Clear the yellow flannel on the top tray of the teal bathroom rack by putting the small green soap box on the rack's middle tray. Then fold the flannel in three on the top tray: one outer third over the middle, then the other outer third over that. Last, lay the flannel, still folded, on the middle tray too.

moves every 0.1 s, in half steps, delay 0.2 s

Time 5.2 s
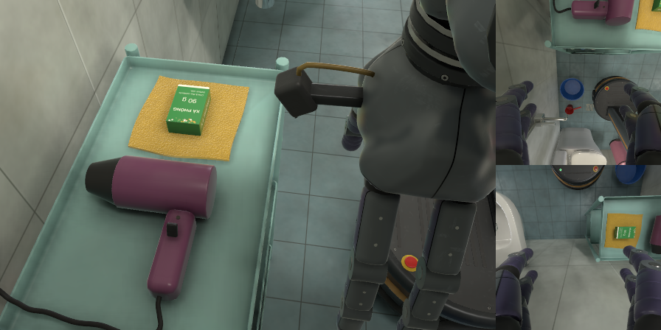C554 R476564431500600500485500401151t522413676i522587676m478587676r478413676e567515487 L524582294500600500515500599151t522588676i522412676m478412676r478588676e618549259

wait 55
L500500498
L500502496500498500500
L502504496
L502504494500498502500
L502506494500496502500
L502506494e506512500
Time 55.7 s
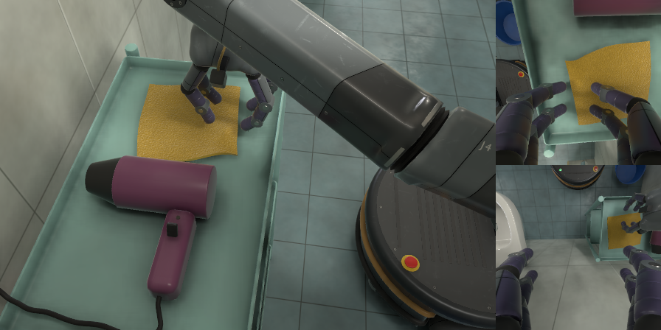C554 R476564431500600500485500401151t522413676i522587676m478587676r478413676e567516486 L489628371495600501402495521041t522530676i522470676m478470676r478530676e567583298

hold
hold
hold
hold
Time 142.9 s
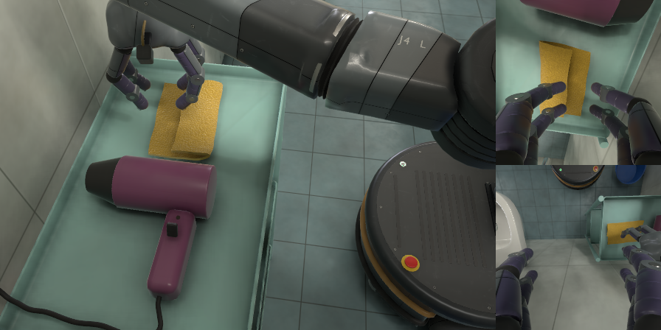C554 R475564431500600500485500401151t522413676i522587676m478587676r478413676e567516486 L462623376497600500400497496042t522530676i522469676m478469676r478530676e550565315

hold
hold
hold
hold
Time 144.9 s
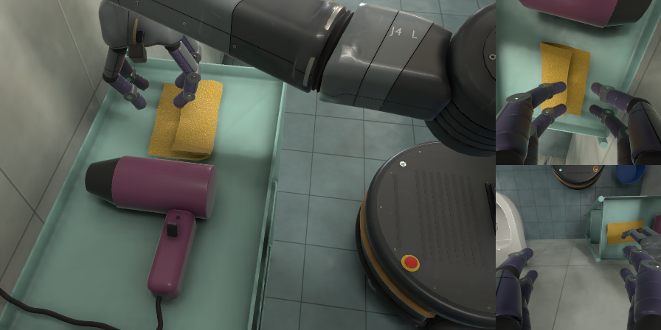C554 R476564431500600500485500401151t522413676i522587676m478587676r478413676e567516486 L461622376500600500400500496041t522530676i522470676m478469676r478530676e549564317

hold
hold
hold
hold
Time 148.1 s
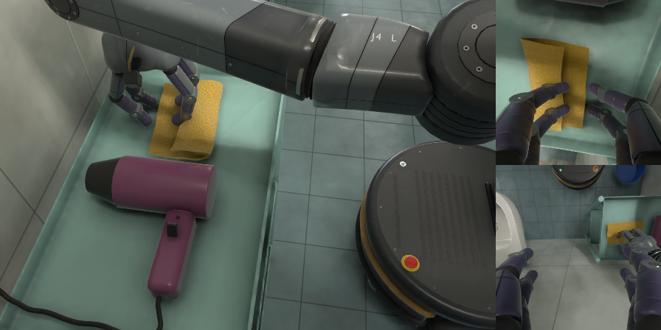C554 R476564431500600500485500401151t522413676i522587676m478587676r478413676e567516486 L461634377505600500400505503029t522525675i522477674m478477674r478523675e548567322

L506500500t500486495i500518493m500519492r500481492
L506500500500500498500t500491497i500511496m500516494r500483493
L506500500t500490497i500513495m500518493r500482492
L506500500500500496500t500489496i500514494r500481491
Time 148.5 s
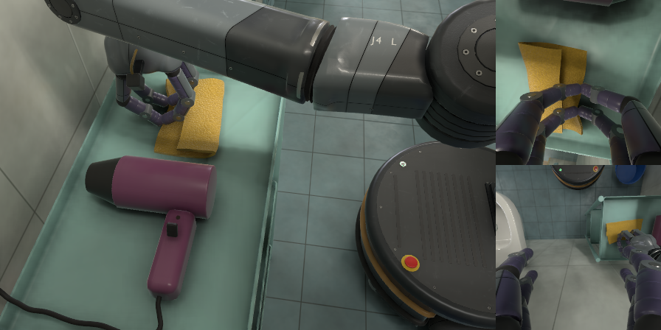C554 R475564431500600500485500401151t522413676i522587676m478587676r478413676e567516486 L462634377507600500400507503000t522510670i522496668m478492670r478508670e548567322

L506500500t500487495i500516493m500520491r500479490
L506500500500500496500t500485493i500518491m500522489r500477488
L506500500500500496500i500519491m500523488r500476488
L504500500500500496500t500484493i500520490r500475487
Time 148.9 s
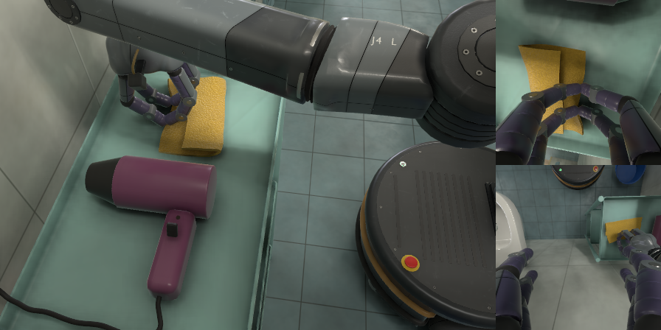C554 R475564431500600500485500401151t522413676i522587676m478587676r478413676e567516486 L463634377509600500400509503000t522509672i522496670m478493671r478508672e548568322

L502502500500500496500m500523488
L502502500
Lt500483492i500521489m500525487r500474486
hold
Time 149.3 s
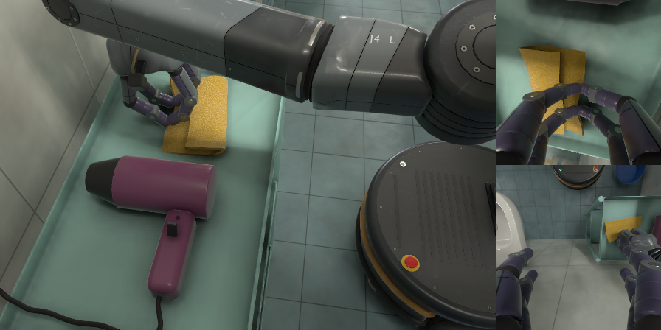C554 R476564431500600500485500401151t522413676i522587676m478587676r478413676e567516486 L464634376512599500401512503000t522509673i522496671m478493672r478508672e548567323

Li500522488
Lt500482491m500525486r500473485
Li500523488
hold
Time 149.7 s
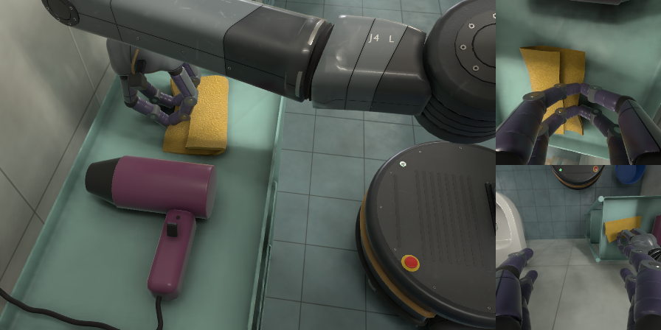C554 R476564431500600500485500401151t522413676i522587676m478587676r478413676e567516486 L464634377512599500401512503000t522508673i522496671m478494672r478508673e548567323

Lm500526486
hold
hold
hold
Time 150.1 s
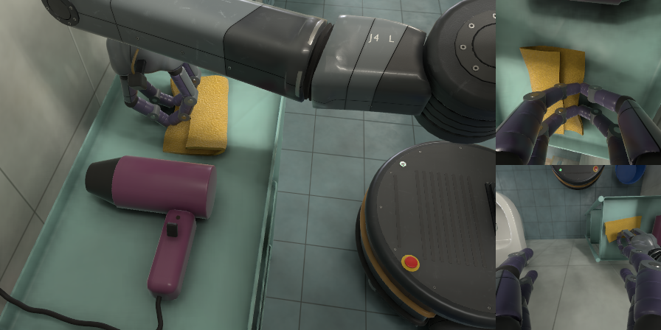C554 R476564431500600500485500401151t522413676i522587676m478587676r478413676e567516486 L464634377512599500401512503000t522508673i522496671m478494673r478508673e548567323

L500502500
hold
hold
hold
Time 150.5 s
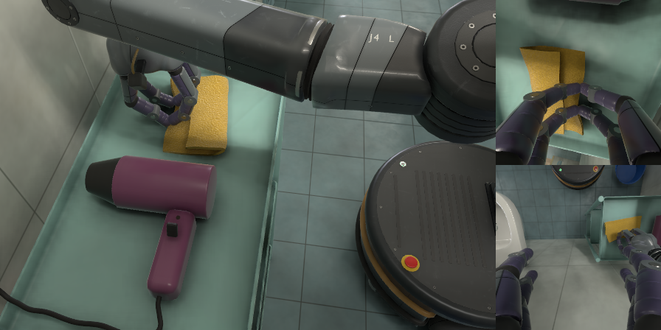C554 R476564431500600500485500401151t522413676i522587676m478587676r478413676e567516486 L464634377512599500401512503000t522508673i522496671m478494673r478508673e548567323

hold
hold
hold
hold
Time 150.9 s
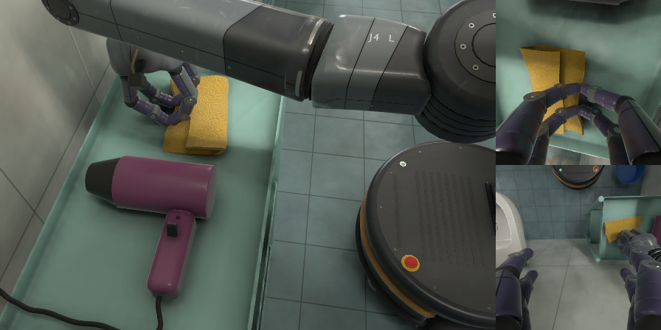C554 R476564431500600500485500401151t522413676i522587676m478587676r478413676e567516486 L464634377512599500401512503000t522508673i522496671m478494673r478508673e548567323

hold
hold
hold
hold
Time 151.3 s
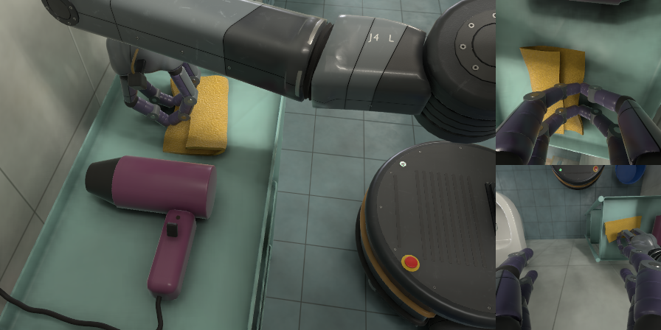C554 R476564431500600500485500401151t522413676i522587676m478587676r478413676e567516486 L464634377512599500401512503000t522508673i522496671m478494673r478508673e548567323

hold
hold
hold
hold
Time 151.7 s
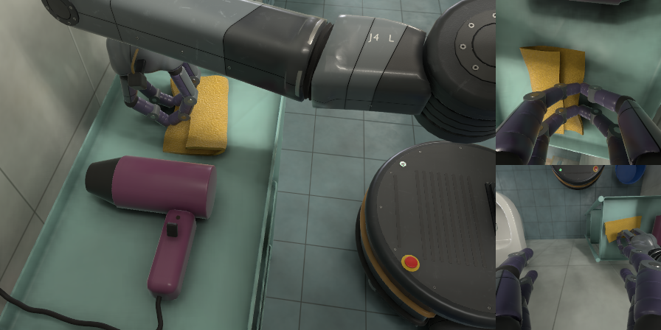C554 R476564431500600500485500401151t522413676i522587676m478587676r478413676e567516486 L464634377512599500401512503000t522508673i522496671m478494673r478508673e548567323

hold
Lr500472484
hold
Lm500526485
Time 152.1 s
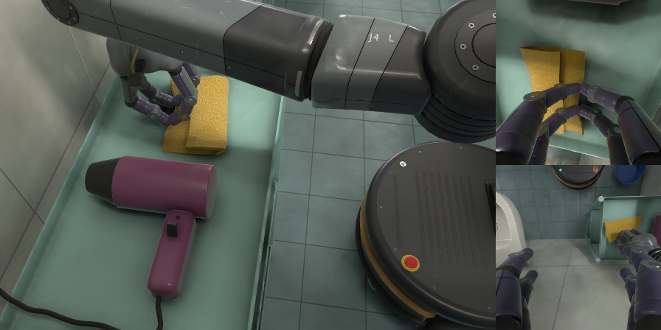C554 R476564431500600500485500401151t522413676i522587676m478587676r478413676e567516486 L464634377512599500401512503000t522508673i522496671m478494673r478508673e548567323

hold
hold
hold
hold
